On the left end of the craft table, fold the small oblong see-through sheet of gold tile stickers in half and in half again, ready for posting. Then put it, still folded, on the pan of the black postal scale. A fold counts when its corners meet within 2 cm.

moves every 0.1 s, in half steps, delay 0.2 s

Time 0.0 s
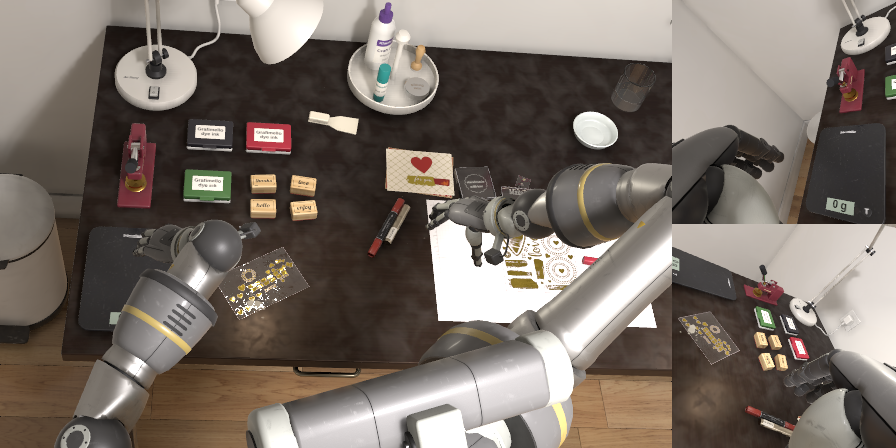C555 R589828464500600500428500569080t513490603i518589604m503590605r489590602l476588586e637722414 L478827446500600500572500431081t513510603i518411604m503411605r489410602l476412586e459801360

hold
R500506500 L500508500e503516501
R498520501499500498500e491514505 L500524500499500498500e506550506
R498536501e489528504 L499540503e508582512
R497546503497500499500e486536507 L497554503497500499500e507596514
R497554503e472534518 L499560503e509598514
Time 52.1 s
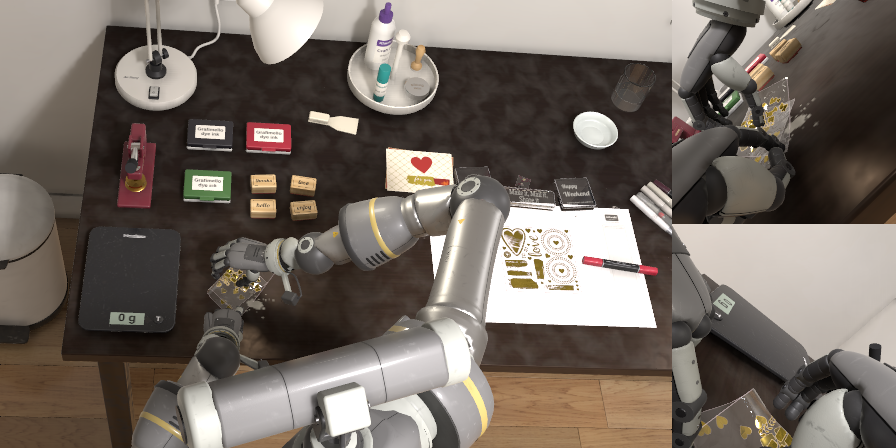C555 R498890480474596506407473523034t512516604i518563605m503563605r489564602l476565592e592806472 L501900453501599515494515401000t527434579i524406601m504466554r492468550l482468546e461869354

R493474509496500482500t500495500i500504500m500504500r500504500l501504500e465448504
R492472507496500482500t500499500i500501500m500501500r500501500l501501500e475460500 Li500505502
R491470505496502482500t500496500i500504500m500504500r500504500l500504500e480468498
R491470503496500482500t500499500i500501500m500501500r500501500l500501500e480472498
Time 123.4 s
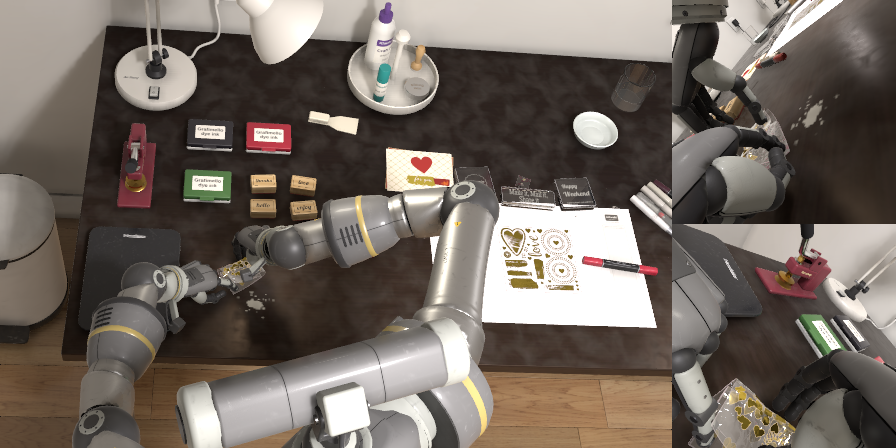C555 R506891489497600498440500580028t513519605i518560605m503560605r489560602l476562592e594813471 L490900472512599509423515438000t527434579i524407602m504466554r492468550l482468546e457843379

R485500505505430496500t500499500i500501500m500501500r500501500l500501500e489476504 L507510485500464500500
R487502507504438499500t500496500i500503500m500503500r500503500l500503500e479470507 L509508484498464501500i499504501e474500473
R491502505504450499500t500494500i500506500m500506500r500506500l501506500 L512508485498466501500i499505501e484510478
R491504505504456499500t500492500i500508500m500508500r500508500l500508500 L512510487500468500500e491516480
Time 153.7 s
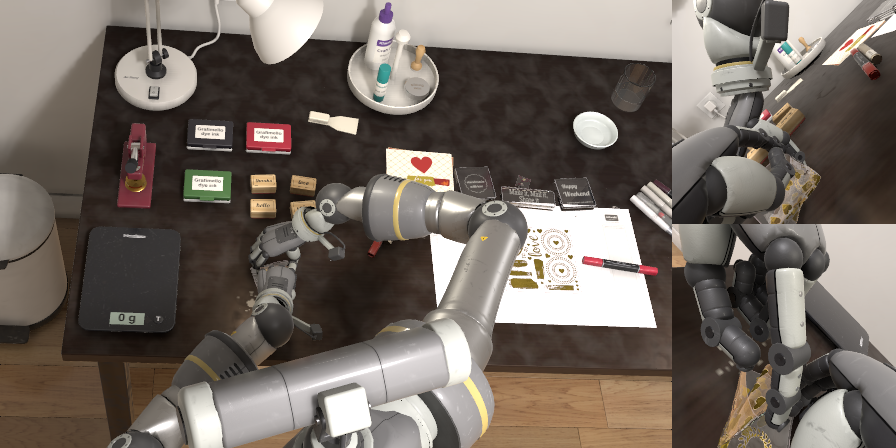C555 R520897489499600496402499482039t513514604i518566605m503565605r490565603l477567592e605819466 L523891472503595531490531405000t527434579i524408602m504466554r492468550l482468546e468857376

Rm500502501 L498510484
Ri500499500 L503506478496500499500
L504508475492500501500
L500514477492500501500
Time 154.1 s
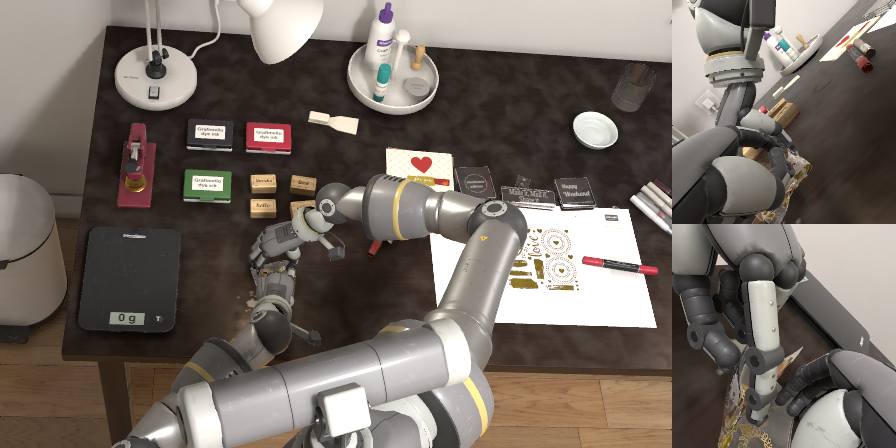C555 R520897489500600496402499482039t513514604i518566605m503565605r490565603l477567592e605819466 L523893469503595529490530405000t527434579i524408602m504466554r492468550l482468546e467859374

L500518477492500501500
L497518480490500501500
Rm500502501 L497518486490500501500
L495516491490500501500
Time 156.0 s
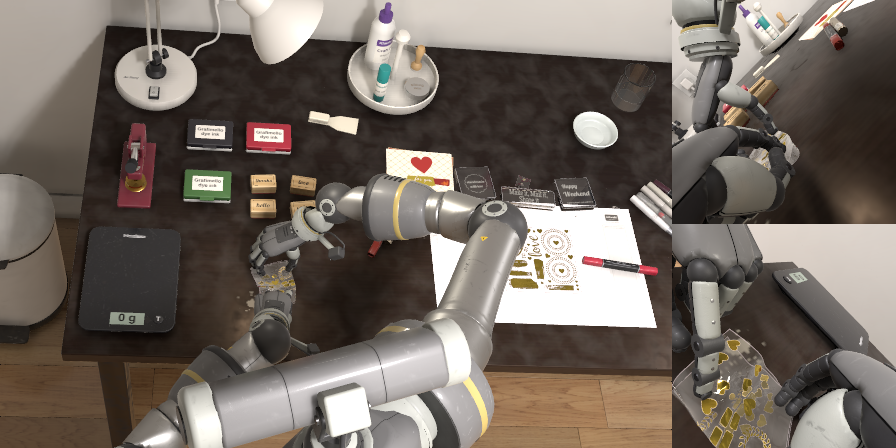C555 R520897489500600496402499482038t513514605i518565605m504565606r490565603l477567592e605819466 L522898462502598518490518402000t527434579i524407602m504466554r492468550l482468546e466859372

L476502492i500501500e478494491
Rt499498499 L478504491
L480506490
Ri500501500 L485508493i500500499
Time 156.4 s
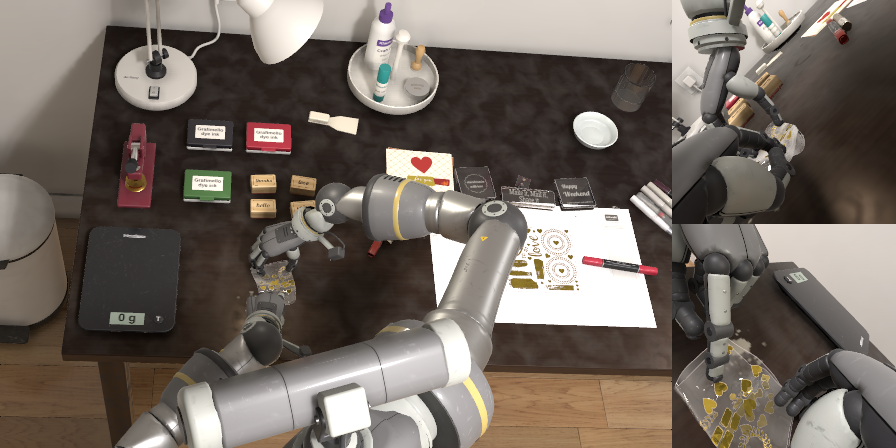C555 R520897489500600496402499482039t512513605i518565605m503565605r490565603l477567592e605819466 L517898460502598518490518402000t527434579i524408602m504466554r492468550l482468546e461859370

L490510495
Rm500501501 L497512497i500499500
L500514500
L498512501
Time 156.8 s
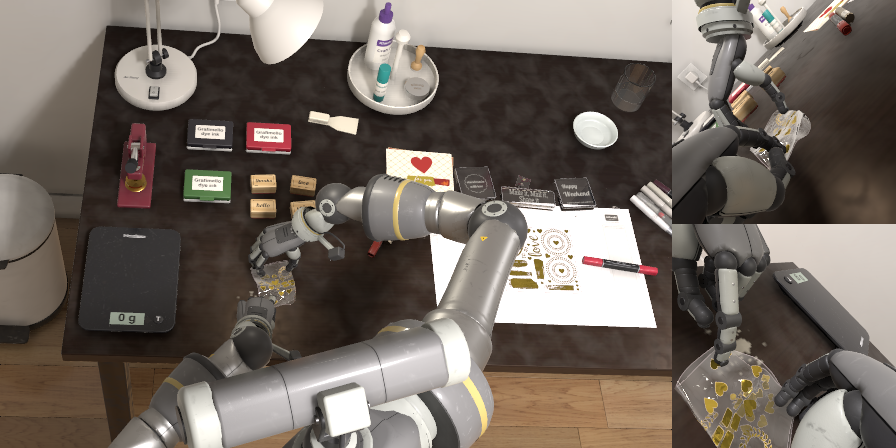C555 R520897489499600496402499482039t512513604i518565605m503565605r490565603l477567592e605820466 L515900459502598518490518402000t527434579i524408601m504466554r492468550l482468546e460859368

Rt500499501
hold
Rt500500501 Li500503501
hold
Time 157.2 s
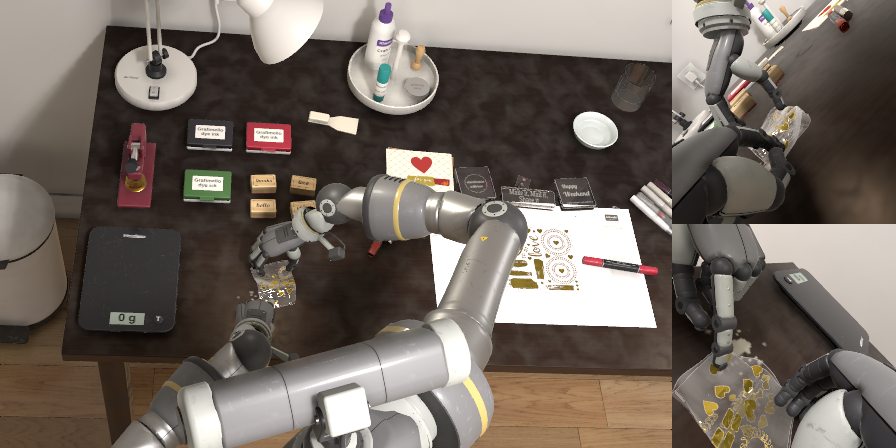C555 R520897489499600496402499482039t512513605i518565605m503565605r490565603l477567592e605820466 L515901459502598519490519402000t527434579i524406601m504466554r492468550l482468546e460860367

R502508499t501499500
R502502499497500497500m501501500 Li500504501
R502490499t501499500
R499474498
R503458497t500501500m500499500 L500504500
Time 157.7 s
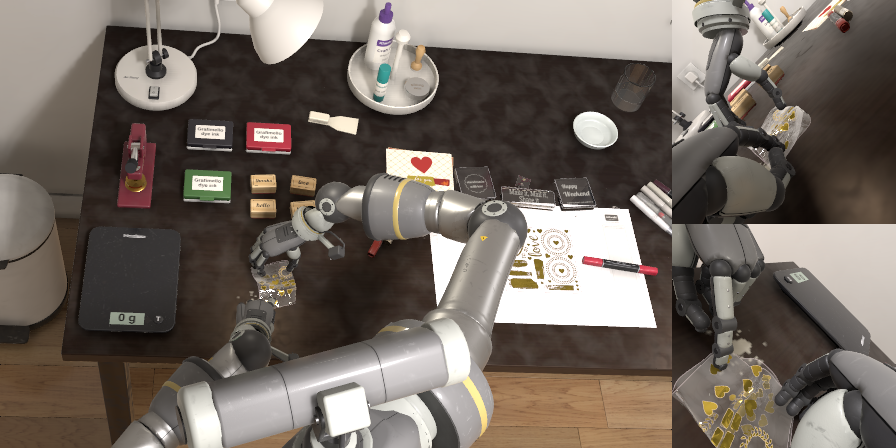C555 R520896489501600495402500482040t513513605i518565605m504566605r490565603l477567592e605819466 L515901459502598519490519402000t527434579i524406601m504466554r492468550l482468546e460860367

R508448497499500498500 Li500504502
R518448490500500494500
R530452477501500491500 Li500504502
R540468463501500491500 Li500504501
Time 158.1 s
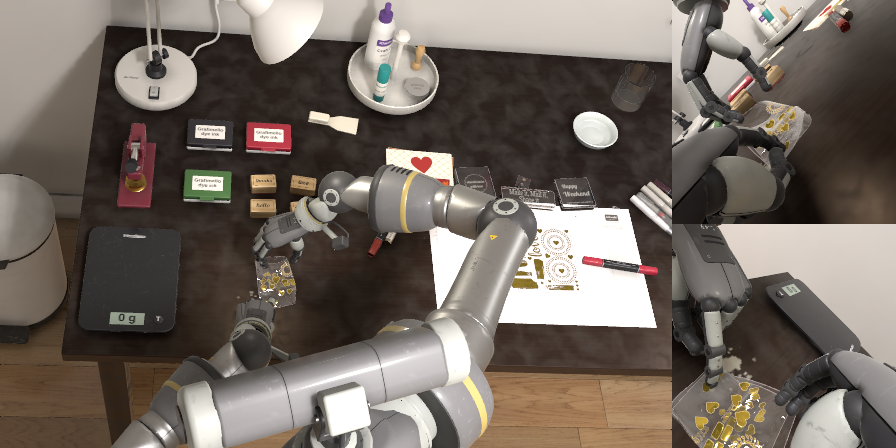C555 R522886487503600495402502482039t513513605i518565605m504565605r490565603l477567592e609815464 L515901459502598519490519402000t527434579i524407602m504466554r492468550l482468546e460860367

R543490453501500491500
R538514452501500491500 Li500504501
R527534463500500494500
R515540478
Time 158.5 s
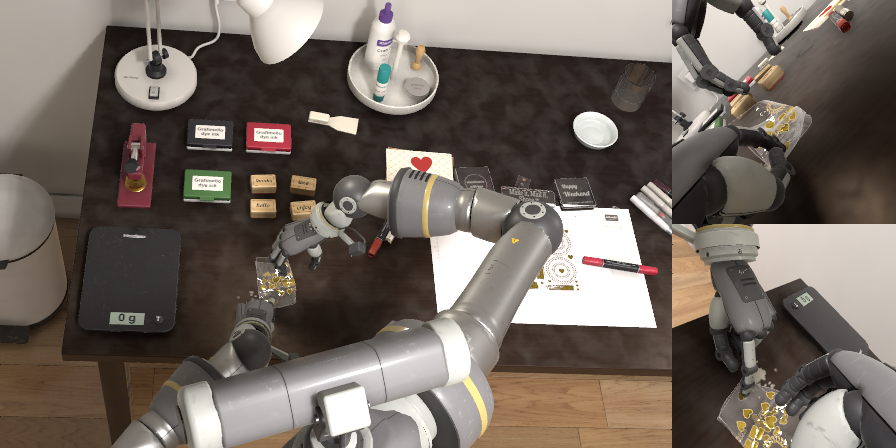C555 R531883478510599497402509482039t513513605i518565605m504565605r490565603l477567592e618811460 L515901459502598519490519402000t527434579i525407601m504466554r492468550l482468546e460860367

R509538488 Li499505502
R502526495
R500512500
hold
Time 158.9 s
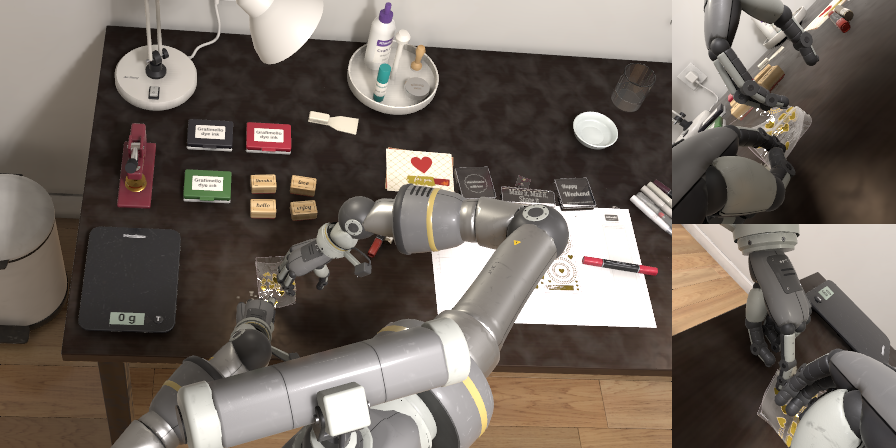C555 R534890474511599496402510482039t513513605i518565605m504565605r490565603l477567592e618812459 L515901459502598519490519402000t527434579i524407602m504466554r492468550l482468546e460860367

hold
R498510501497498499500
R497520503497496499500
R497524503 Li500505502
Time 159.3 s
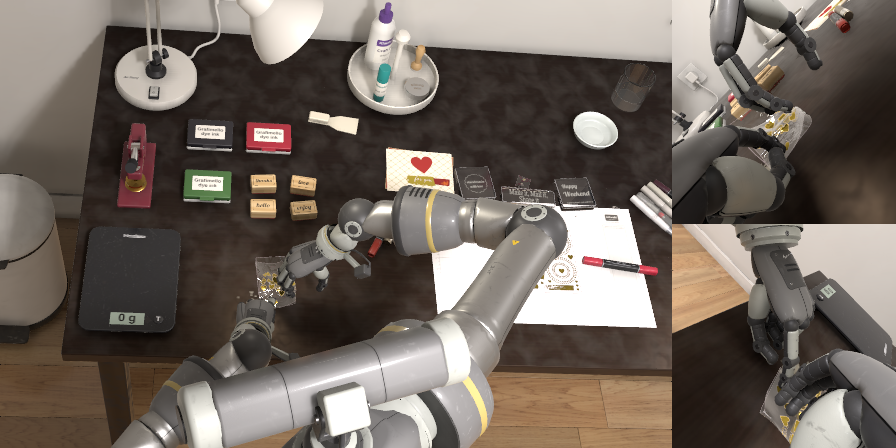C555 R534891475511599496402510482039t513513605i518565605m504565605r490565603l477567592e617812460 L515901459502598519490519402000t527434579i524407602m504466554r492468550l482468546e460860367

R498522501
R500518500
R500516500
R500514500m499500500e491498505
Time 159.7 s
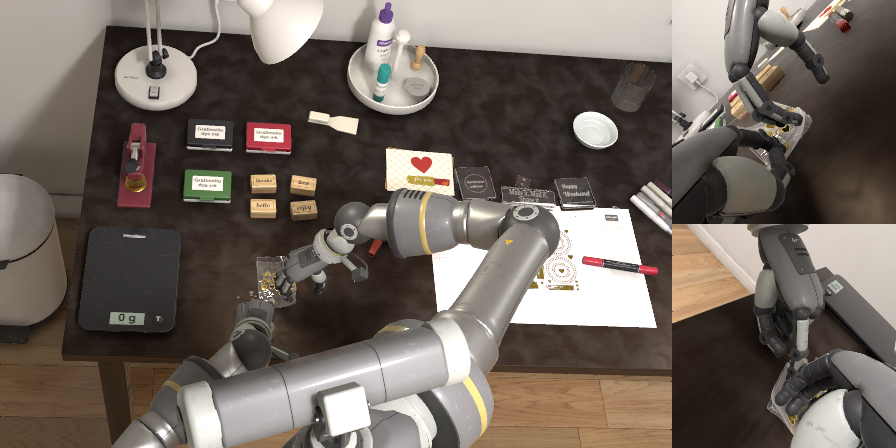C555 R533895475511599496402510481039t513513605i518566605m504565605r490565602l477567592e616814461 L515901459502598519490519402000t527434579i524408602m504466554r492468550l482468546e460860367

R502514499i500499500
Rm499502501
hold
R504504501r499501500
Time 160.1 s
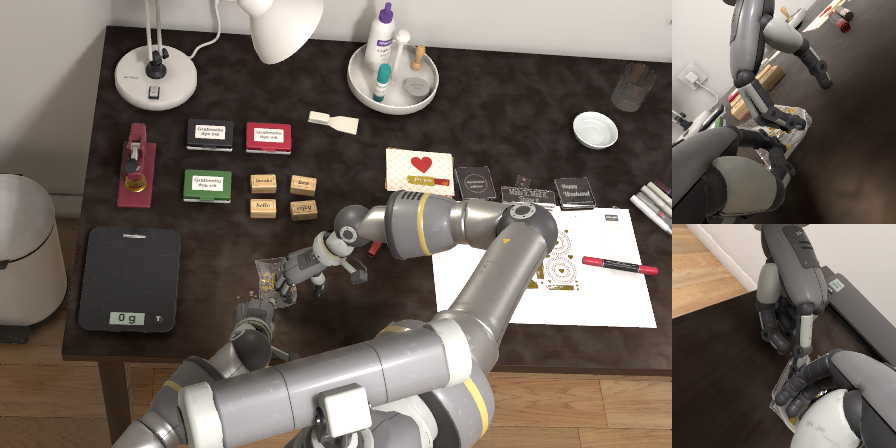C555 R533896475510599496402509481038t513514605i518565605m503563604r490565602l477567592e615813461 L515901459502598519490519402000t527434579i524408602m504466554r492468550l482468546e460860367

R504498501m499503501r499502500
R507492502m500503501 L500506500496500501500
R511490502
R512494504m501500500
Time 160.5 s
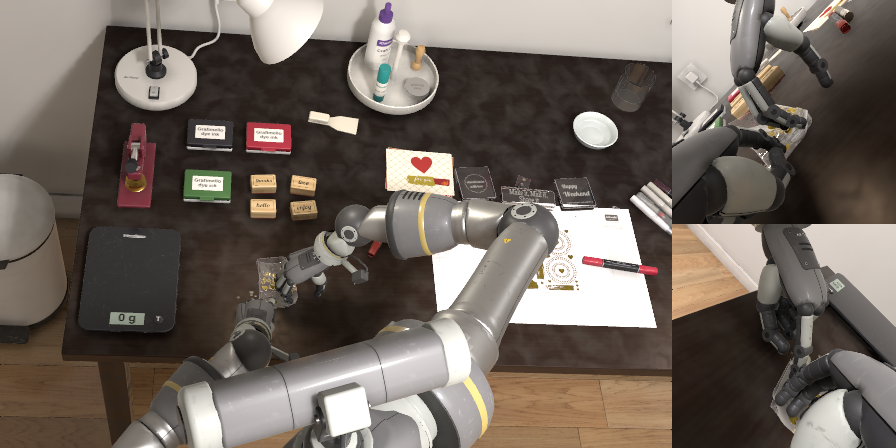C555 R534896475511599496402510480039t513514605i518565605m503566605r489567602l477567592e616813461 L515901459502598519490519402000t527434579i524408602m504466554r492468550l482468546e460860367

R512500504r501499500
R510508503m500499500
R504514501
R500516500
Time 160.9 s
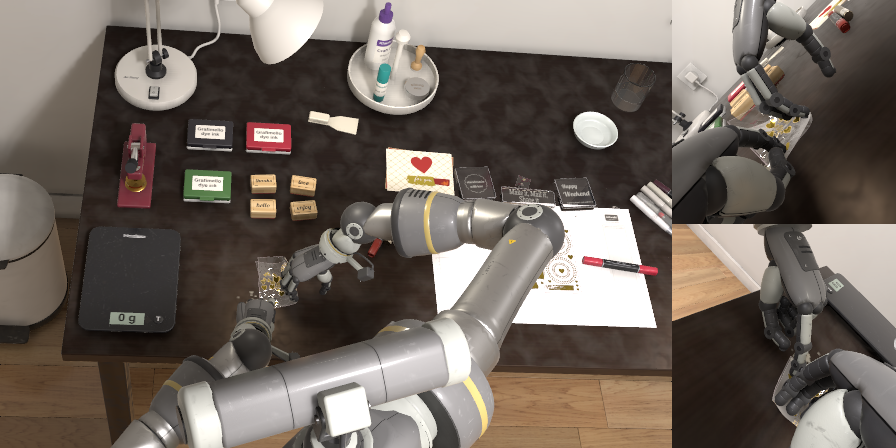C555 R536896475511599496402510481040t513514605i518566605m504566606r490566602l477567592e617812460 L515901459502598518490519402000t527434579i525408602m504466554r492468550l482468546e460860367

R500514500 Li499505501
hold
Ri500501500
hold
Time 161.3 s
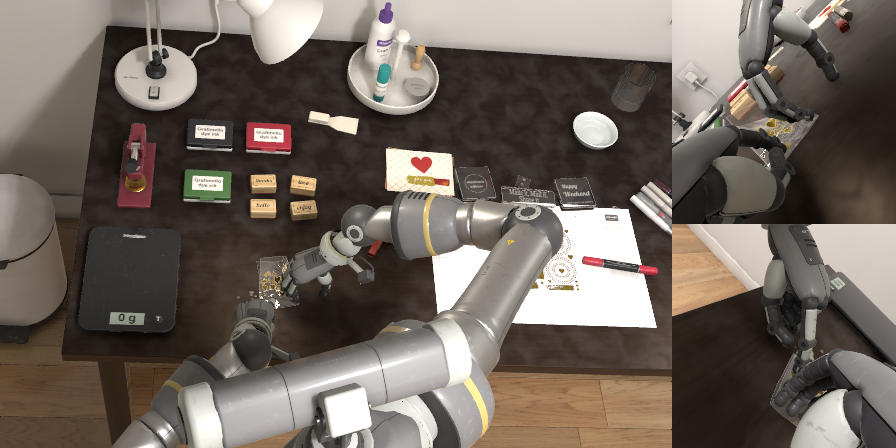C555 R536897475510599496402509481038t513514605i518564605m504564604r490565602l477567592e617813460 L515901459502598518490518402000t527434579i525408601m504466554r492468550l482468546e460859368

Li498506502
R503510501499500496500
Li498507502
Rm499502502 Li499507503
Ri500502501
Rm499503502 L497502499
L498498501500500500500i499506502
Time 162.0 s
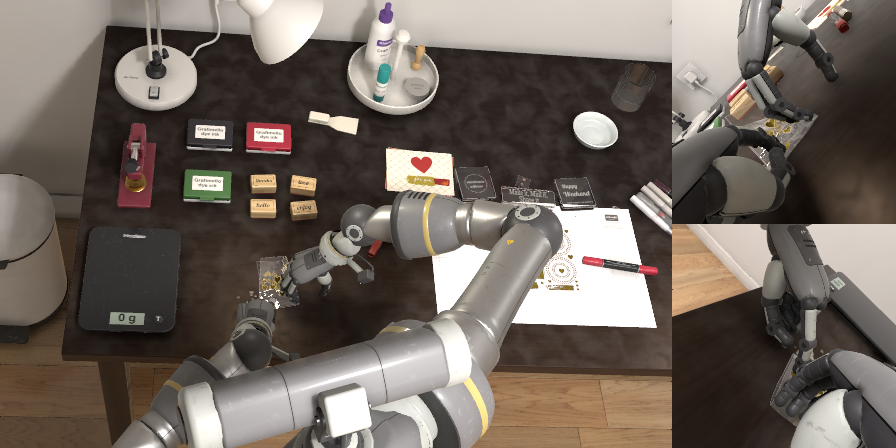C555 R536897475510599495402509480038t513514605i518564605m503564604r490565602l477567592e616813460 L515901459502598518490518402000t527434579i524408602m504466554r492468550l482468546e460860368

Ri500503500 L504498501508498499500
L510502499519496500500
Rm499504502 L518506496527496499500i500501500
Ri500503500 L520510497527496497500i501496499
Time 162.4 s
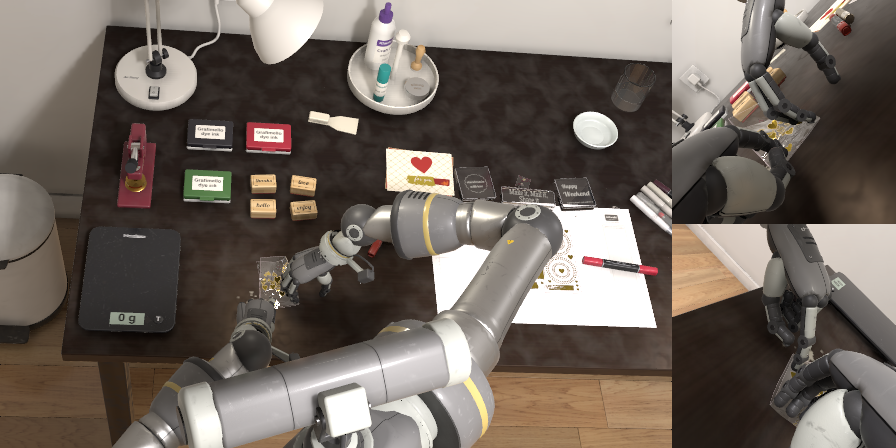C555 R536897475510599495402509480038t513514605i518564605m503564605r490565602l477567592e617813460 L516900459502597525491526404000t527434579i523413604m504466554r492468550l482468546e461862365

L515516499520496497500i501495498
Rm500504502 L507520502515498499500i501495498
Rm500505503 L501518502508500499500
L500514500
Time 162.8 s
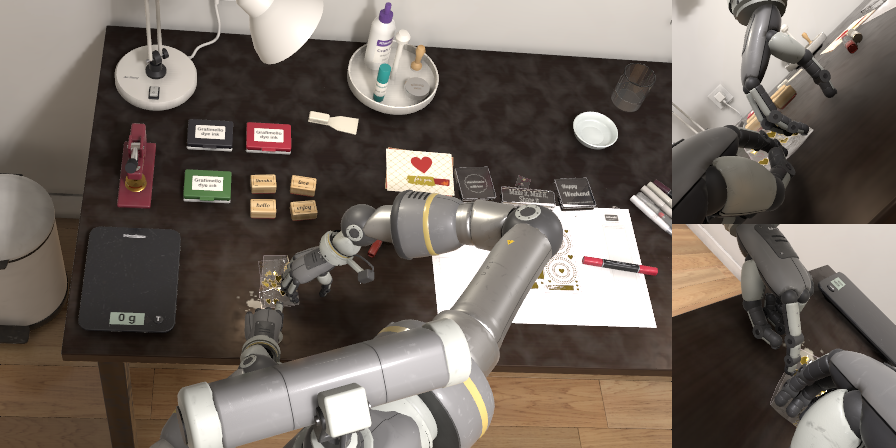C555 R536897475510599495402509480038t513514605i518565605m503564605r490565602l477567592e617813460 L519903459503591541494541409000t527434579i524409602m504466554r492468550l482468546e466870358

hold
Ri500499500
Rm499506502 Lt500501501i500501501
Lt500502501
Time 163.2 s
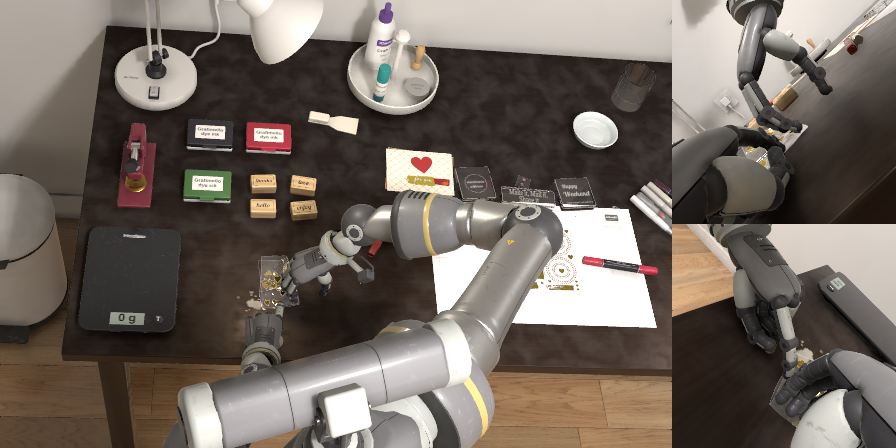C555 R536896475510599496402509481039t513514605i518566605m504564605r490565602l477567592e617813460 L519904459503590543494543410000t527433578i524407602m504466554r492468550l482468546e466871357

Ri500499500 Lt500502502i500502501
R504504501499498498500m499507502
R503494501i500499500
R501480502500498500500
R498466505503498503500m500502501 Lt501502502i500502501
R495452517504500505500m500497499
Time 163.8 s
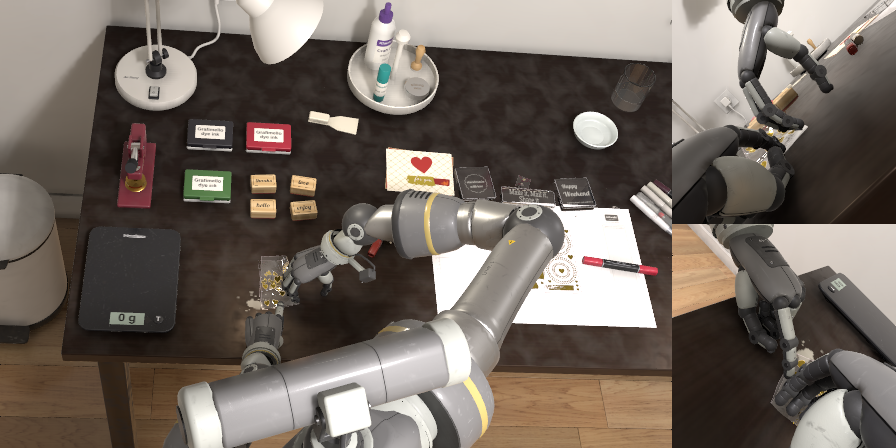C555 R536895475511599496403510480041t513514605i518565605m503569607r490565602l477567592e618812460 L519904459504590543494543410000t527434578i524407602m504466554r492468550l482468546e466871357

R487446528502500506500m501495498 Lt501503503i500503501
R467454546502500506500
R451466564503500508500 L500508500
R441488572501500510500m500499500 Lt500502503
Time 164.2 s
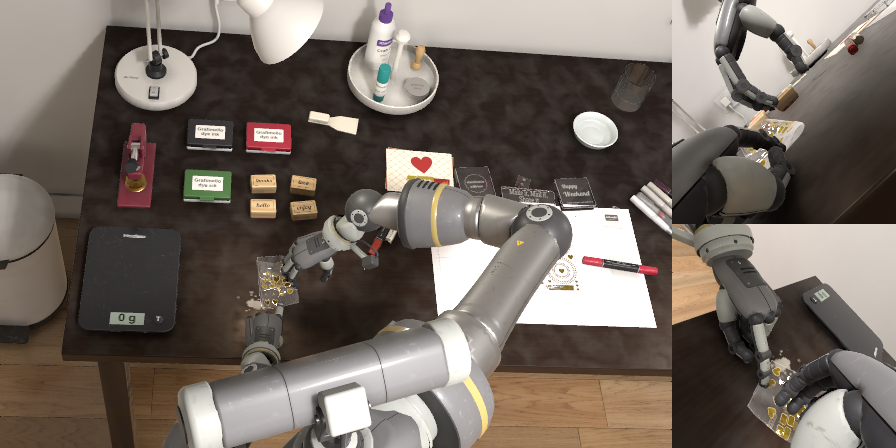C555 R534885480507600498402506479039t513514605i518565605m503567606r490565602l477567592e618810460 L519904459503590543494543410000t528434579i524407602m504466554r492468550l482468546e466871357

R440506570501500510500 L500508500
R452524557
R469536543e450518522
R484542527 Le498496505
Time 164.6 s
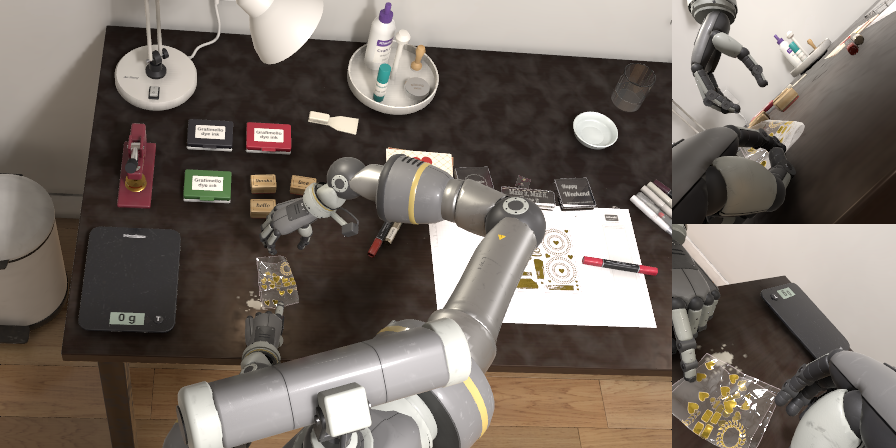C555 R521883495500600499402500479039t513514605i518565605m504565605r490565602l477567592e606816466 L519904459504590543494543410000t528434580i524408602m504466554r492468550l482468546e466871357

R493538515
R498526505
hold
R500502500 Lt500503502
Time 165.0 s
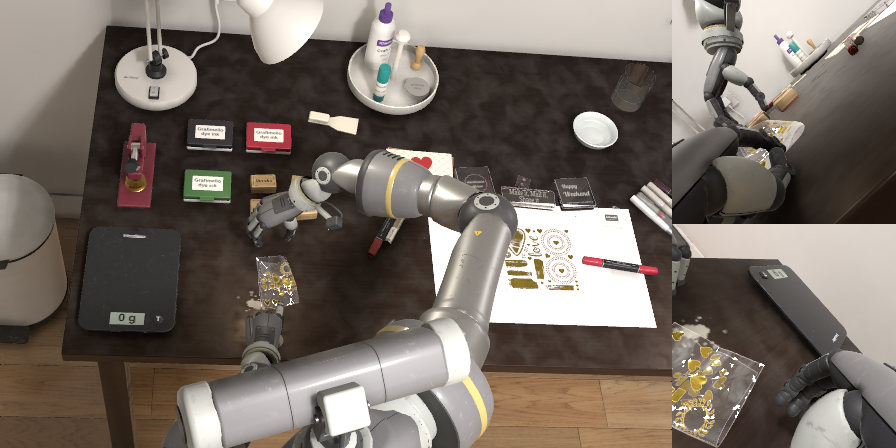C555 R518891500500600499402500479039t513514605i518565605m503565605r490565602l477567592e600819468 L519904459504590543494543410000t528434580i524408602m504466554r492468550l482468546e466870358

Li500503501
hold
hold
R499508498499492504500t500503500i500499500m500499500r500499500l500499500
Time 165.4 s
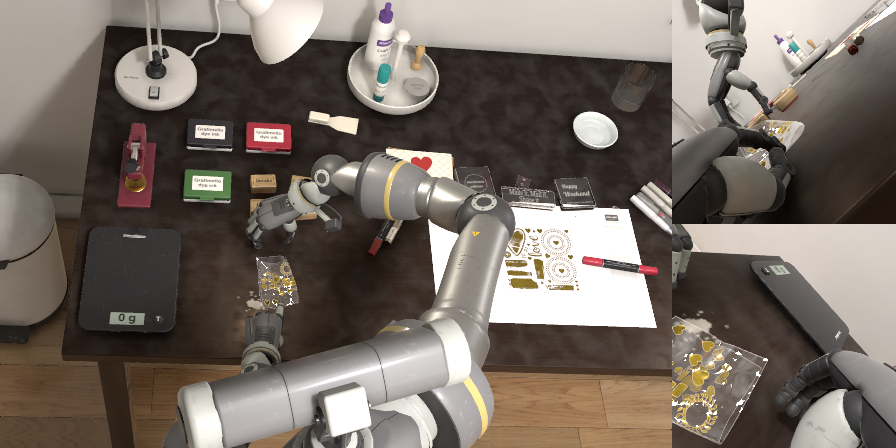C555 R518891500500600500402500479039t513514605i518565605m503565605r490565602l477567592e600819468 L519904459504590543494543410000t528434579i524408602m504466554r492468550l482468546e466870358

R497514499497484510500t500507499i500496500m500498500
R497516499498482511500t500502500i500499500m500499500
R496514495498482511500i500499500m500498500r500498500l500499500
R499514490496486508500l500498500
